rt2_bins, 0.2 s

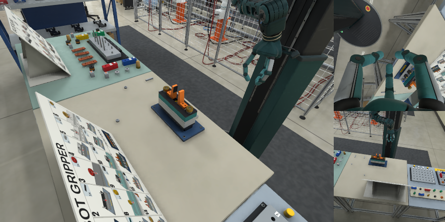R 78 98 159, 20 25 -95, 87 41 29, 32, tips 0 -25 153, 21 12 152, -21 12 153. Base. Camera 527 658 551, -13 -72 -68, -99 15 4

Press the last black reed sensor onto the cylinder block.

0 127 129 128 128 128 128 200 128 128 128 128 128 128 128 128 128 128 128 128
